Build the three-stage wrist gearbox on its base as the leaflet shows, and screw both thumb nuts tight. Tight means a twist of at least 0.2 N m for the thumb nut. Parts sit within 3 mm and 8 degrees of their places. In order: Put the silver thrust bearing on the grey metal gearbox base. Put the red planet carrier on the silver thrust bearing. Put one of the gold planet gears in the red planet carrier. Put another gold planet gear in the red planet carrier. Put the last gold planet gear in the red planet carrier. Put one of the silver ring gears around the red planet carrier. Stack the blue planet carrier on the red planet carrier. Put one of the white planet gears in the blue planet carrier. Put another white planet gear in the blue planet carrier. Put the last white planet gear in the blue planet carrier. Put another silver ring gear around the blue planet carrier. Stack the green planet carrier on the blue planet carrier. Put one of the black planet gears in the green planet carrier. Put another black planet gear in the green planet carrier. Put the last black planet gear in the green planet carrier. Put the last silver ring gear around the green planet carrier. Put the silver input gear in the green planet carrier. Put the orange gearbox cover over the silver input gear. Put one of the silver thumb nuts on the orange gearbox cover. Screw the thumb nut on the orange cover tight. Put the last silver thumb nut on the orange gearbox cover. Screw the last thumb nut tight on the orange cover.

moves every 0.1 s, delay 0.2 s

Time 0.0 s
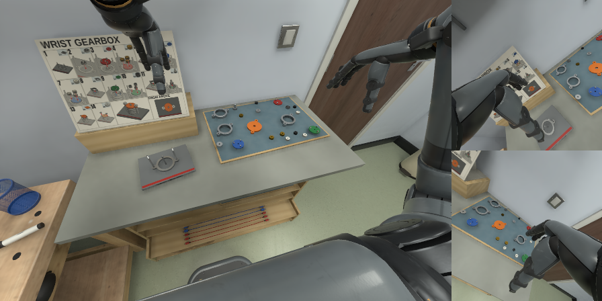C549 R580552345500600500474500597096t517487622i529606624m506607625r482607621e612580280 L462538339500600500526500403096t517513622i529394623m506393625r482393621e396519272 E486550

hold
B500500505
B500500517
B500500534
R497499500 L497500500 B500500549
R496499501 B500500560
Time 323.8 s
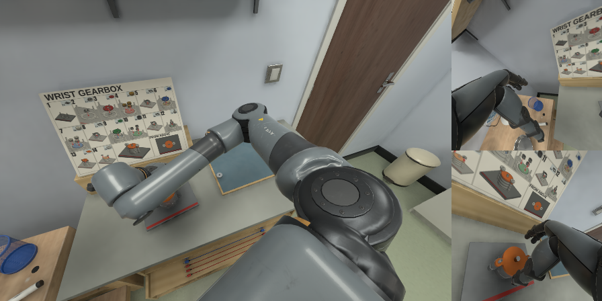C544 R442617325503600504512495599083t516496624i528596625m506596624r487541566e517561340 L390540277500600500589500454096t517513622i529394623m506393625r482393621e386523187 E462545

hold
hold
R504493504500499501500e505488504
R510487509500498501500e512475508
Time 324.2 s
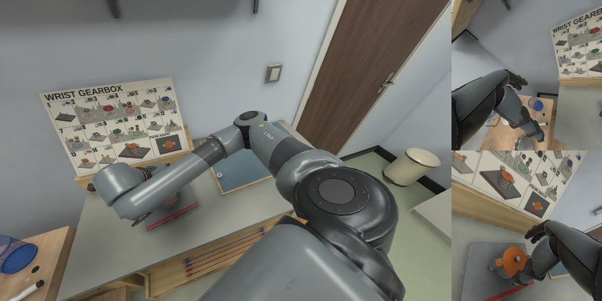C544 R442617325504600505512495599083t516496624i528596625m506596624r487541566e518566339 L390540278500600500589500454096t517513622i529394623m506393625r482393621e386523187 E462545

R519489519500497500500e525472510
R528494527499497500500e539479509
R533500533499497500500e547485506
R535504535500497500500
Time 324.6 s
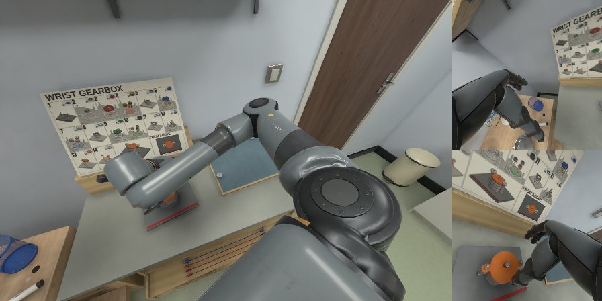C544 R448613332503600505508495600083t516496624i528596625m506596624r487541566e524558342 L390540278500600500589500454096t517513622i529394623m506393625r482393621e386523187 E462545

R535506535500497500500
R535507535500497500500
R535507535500497500500
R535507535499496500500e543485488
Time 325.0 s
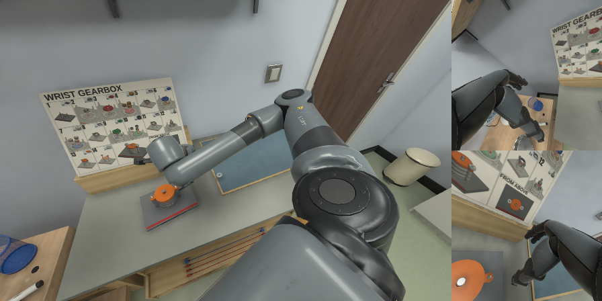C545 R463615347502600504504496600083t516496624i528596625m506596624r487541566e545553343 L390540277500600500589500454096t517513622i529394623m506393625r482393621e385523186 E462545

R535507535499496501500e541482486
R536507535500497501500
R536507535500497500500
R535507535500496500500
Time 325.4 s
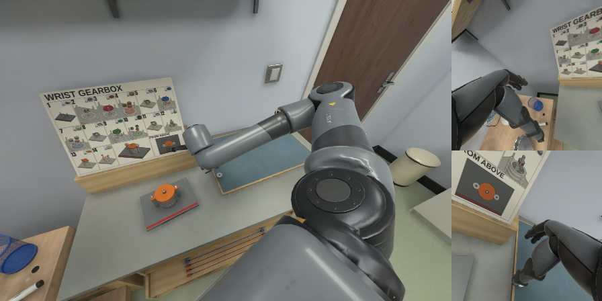C544 R478618363501600503498497600083t516496624i528596625m506596624r487541566e564547338 L390540277500600500589500454096t517513622i529394623m506393625r482393621e386523187 E462545

R535507535500496500500
R535507535500497501500
R535507535500497501500
R535507535500497500500
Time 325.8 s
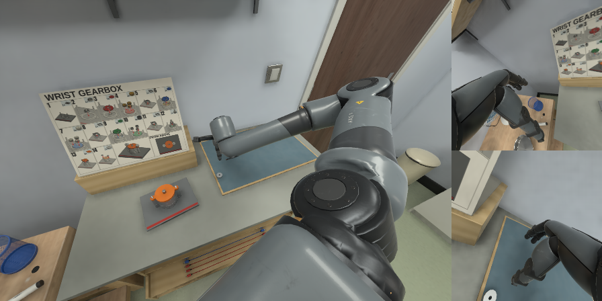C544 R492621376502600503493497600083t516496624i528596625m506596624r487541566e577541332 L390540277500600500589500454096t517513622i529394623m506393625r482393621e386523187 E462545

R535507535500497500500
R535507535500496500500
R535507535499496500500
R535507535500497501500
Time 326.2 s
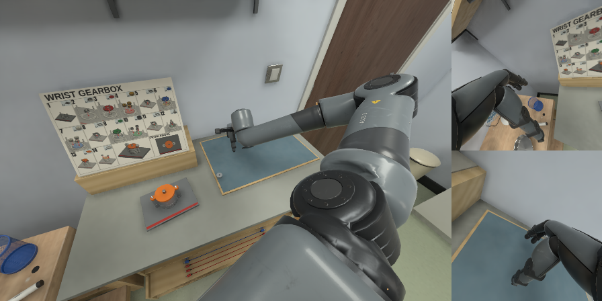C544 R509624394501600502487498599083t516496624i528596625m506596624r487541566e583538327 L390540277500600500589500454096t517513622i529394623m506393625r482393621e386523187 E462545

R536507535500497501500
R535507534500497500500
R532509532500497500500e495504505
R529510529500498500500e493505507
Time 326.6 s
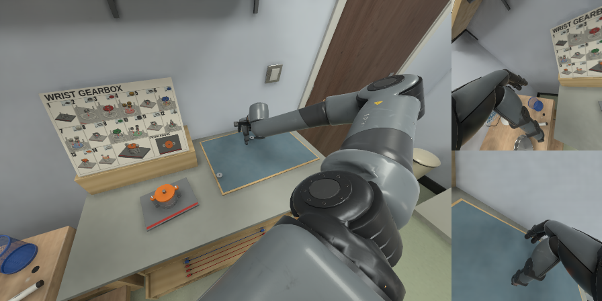C544 R525627410500600501481499598083t516496624i528596625m506596624r487541566e584538325 L390540277500600500589500454096t517513622i529394623m506393625r482393621e386523187 E462545

R520510522501498500500e493506507
R513510513500498500500
R506506506
hold
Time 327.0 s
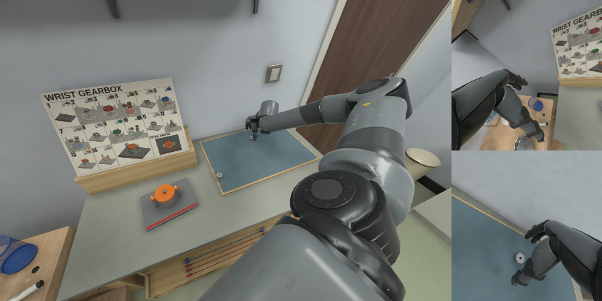C545 R536632421500600501477499597083t516496624i528596625m506596624r487541566e582540328 L390540277500600500589500454096t517513622i529394623m506393625r482393621e386523186 E462545

R500500499501500500500
hold
hold
R500505500t500503500i500498500m500497500
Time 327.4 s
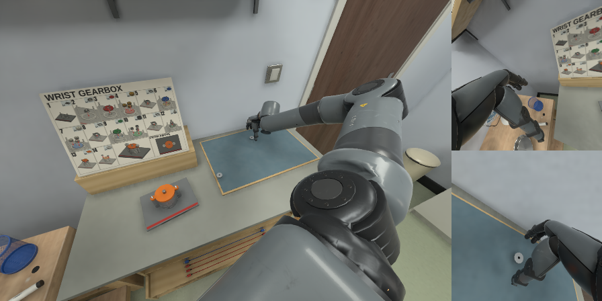C544 R537633422500600501477499597083t516496624i528596625m506596624r487541566e581541329 L390540277500600500589500454096t517513622i529394623m506393625r482393621e386523187 E462545

R500510500t500509500i499492500m500491500
R499511500t500512500i499489500m500488500
R499511500t500512500i499489500m500488500
R500513500t500511500i499489500m500488500
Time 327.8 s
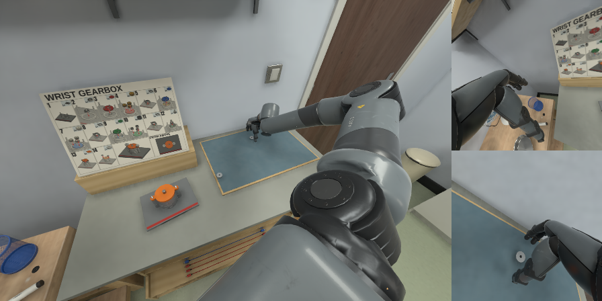C544 R537635422500600501477499597073t516502624i528591625m506591624r487541566e581542329 L390540277500600500589500454096t517513622i529394623m506393625r482393621e386523187 E462545

R500514500t500501500i500500499m500499500
R500509500500499500500t501508500i500497500m500497500r500500499
Rt500502500i500496500m500497500r500500501
Rt500504500i500495500
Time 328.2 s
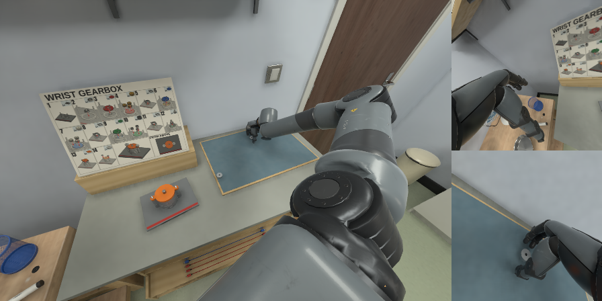C544 R536641422500600501477499597053t516511624i527582625m506581624r487541566e579546330 L390540277500600500589500454096t517513622i529394623m506393625r482393621e386523187 E462545

Rt500501500i500499500m500499500r500500501
Rt501508499i500497499m500497499r500500498
Rt501514498i500494499m500494499r500500497
Rt501519497i499491499m500491498r500500497
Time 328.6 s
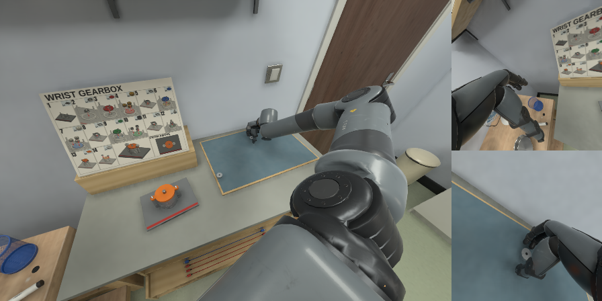C544 R536641422500600501476499597047t517514624i526579625m506578624r487541567e579546330 L390540277500600500589500454096t517513622i529394623m506393625r482393621e386523187 E462545

Rt501516497i499491499m500491498r500500497
Rt501512497i499492499m500492498r500500497
Rt500509498i499493499m500493499r500500497
Rm500493499r500500497
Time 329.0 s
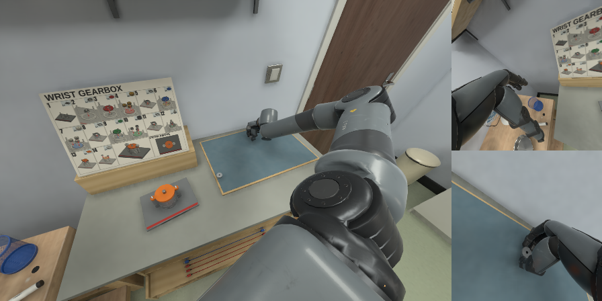C544 R536641422500600501476499597020t518532621i526569623m506569623r487541563e579546330 L390540277500600500589500454096t517513622i529394623m506393625r482393621e386523187 E462545

Rt500506499m500494500r500500497
Rt500505499i500496500m500495500
Rt500506499r500501497
Rt501507499i500496500m500495499
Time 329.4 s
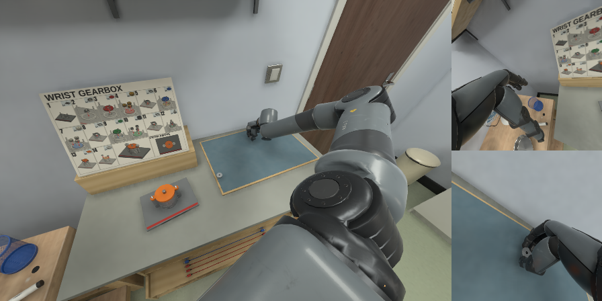C544 R536641422500600501476499597019t517532622i525567623m506567624r487541560e579546330 L390540277500600500589500454096t517513622i529394623m506393625r482393621e386523187 E462545

R500500499t501508498i500495499m500494498
R500493499
R498486498500498500500t500509497r500501499
R492480492500495500500
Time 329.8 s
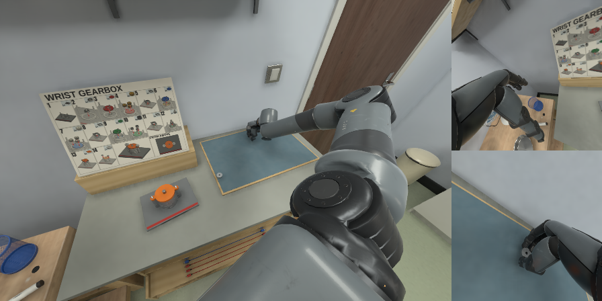C544 R536641421500600501476499597019t518531622i525567624m506566624r487542557e579546330 L390540277500600500589500454096t517513622i529394623m506393625r482393621e386523187 E462545

R485478484500493500500
R477480475500492500500
R470485468500490500500t501509498
R468489465499490500500t501510498m500493498
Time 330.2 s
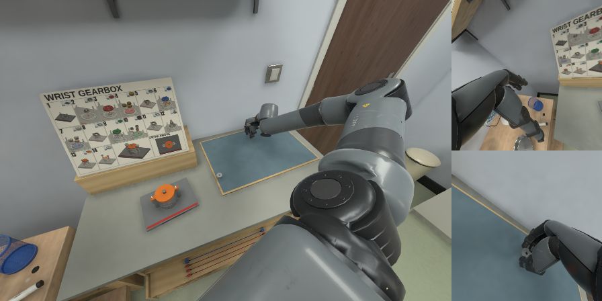C545 R532632417500600502468498595018t517531622i525566624m506566624r486543556e582541328 L390540277500600500589500454096t517513622i529394623m506393625r482393621e385523186 E462545

R467491464499490500500t501512497i500494499
R467492464500489500500t501514496i500493499m500492498
R467493464500489500500m500491497
R467492464499489500500
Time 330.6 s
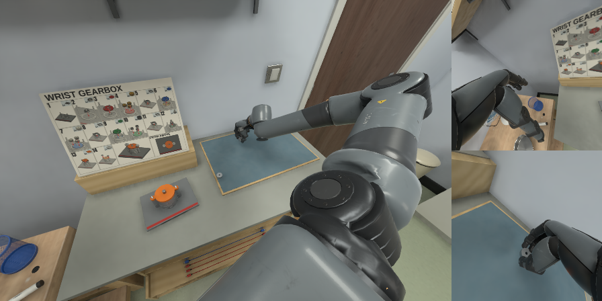C544 R517628401500600501454499589018t518532623i525566624m506566624r486543556e585537324 L390540277500600500589500454096t517513622i529394623m506393625r482393621e386523187 E462545

R467492464499489500500
R466492465499489500500t501511496i500495498m500493497
R467493465500488500500t500510497i500496499m500494498
R467493464500488500500t500509498
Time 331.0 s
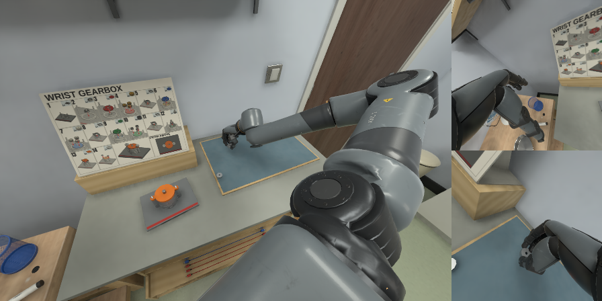C544 R503624385500600501440499580018t518532623i525566625m506566624r486543556e586535323 L390540277500600500589500454096t517513622i529394623m506393625r482393621e386523187 E462545

R466492464499489501500
R466492464499489500500e491501508
R467492464500488500500
R467492464500488500500
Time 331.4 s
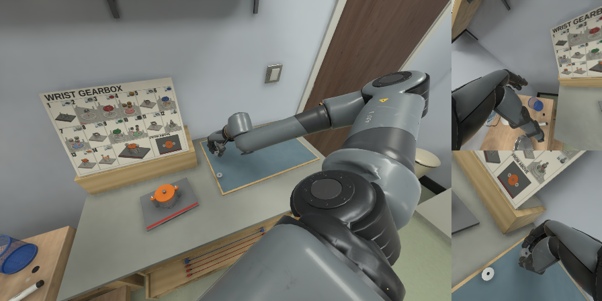C544 R488621369500600501427499568018t517531623i525566625m506566624r486543556e584536325 L390540277500600500589500454096t517513622i529394623m506393625r482393621e385523187 E462545

R467492465499489500500
R467492465499489500500
R467492464500489501500
R467493464500490501500
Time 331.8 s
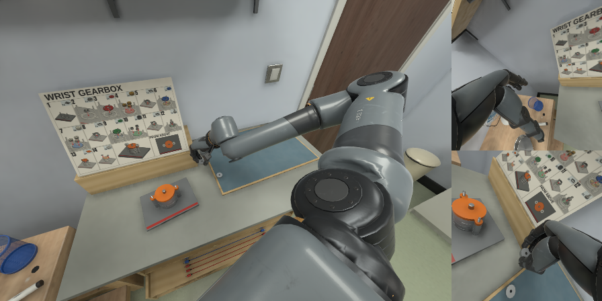C544 R474618354500600501416500554018t517531623i525566625m506566624r486543556e579538329 L390540277500600500589500454096t517513622i529394623m506393625r482393621e386523187 E462545

R467494464500490500500
R469498467500490500500e474509515
R474504472500491500500
R483509482500491500500
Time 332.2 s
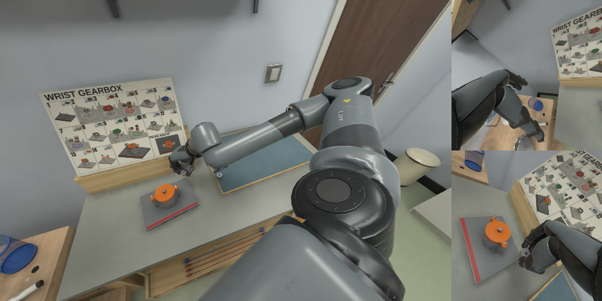C544 R459615338500600501409500540018t517531623i525566625m506566624r486543556e570543335 L390540277500600500589500454096t517513622i529394623m506393625r482393621e385523187 E462545

R491512490500492500500
R497508496500495501500t501510497
hold
R501500500
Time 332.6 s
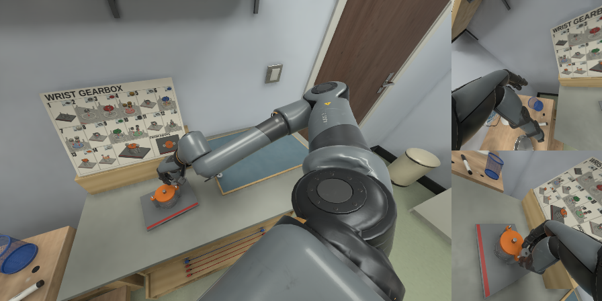C544 R452619330500600501404500529018t517531623i525566625m506566624r486543556e562547339 L390540277500600500589500454096t517513622i529394623m506393625r482393621e386523187 E462545

hold
hold
hold
R500501500
R501503500
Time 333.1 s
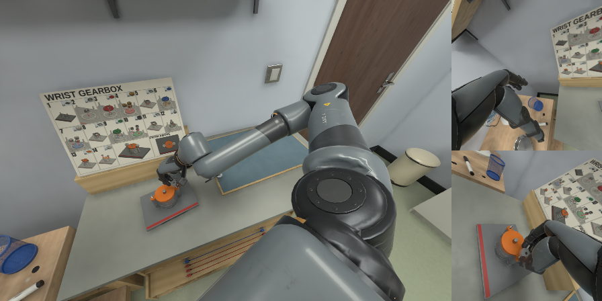C544 R452620330500600501404499528018t518531623i525566625m506566624r486543556e562547339 L390540277500600500589500454096t517513622i529394623m506393625r482393621e386523187 E462545

R501503500
R500503500
hold
R500502500
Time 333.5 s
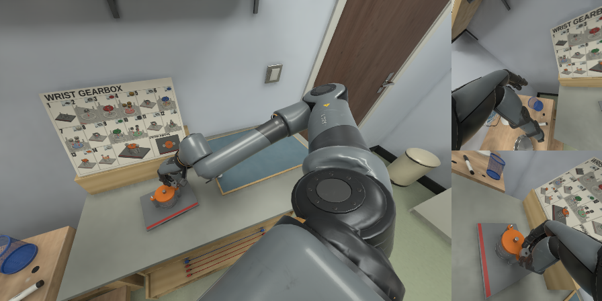C544 R453621330500600501404499528018t518531623i525566625m506566624r486543556e562548339 L390540277500600500589500454096t517513622i529394623m506393625r482393621e386523187 E462545

R500503500
R500504500
R500505499
R500505499
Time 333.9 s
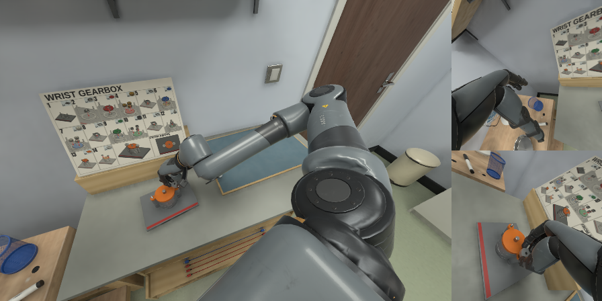C544 R452622331500600501404499528018t518531623i525566625m506566624r486543556e562549339 L390540277500600500589500454096t517513622i529394623m506393625r482393621e386523187 E462545

R500503500
R500501500t500510497m500493497
R500500500
Rt500509497i500496499m500494498
hold
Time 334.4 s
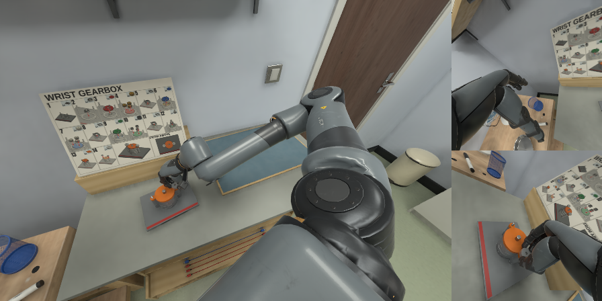C544 R452624330499600501404499528018t518531623i525566625m506566624r486543556e561550340 L390540278500600500589500454096t517513622i529394623m506393625r482393621e385523187 E462545

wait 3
Rt500506499i500498500m500496499
Rt500501500i500499500m500499500
Rt500499500i500501500m500501500
Rt500499500i500502500m500502500
Rt500498500i500502500m500502500
Rt500498500i500503500m500503500
Rt500491500i501507500m500508500r500499503
Rt500486501i501512500m500512500r500498506
Rt499486501r500497507
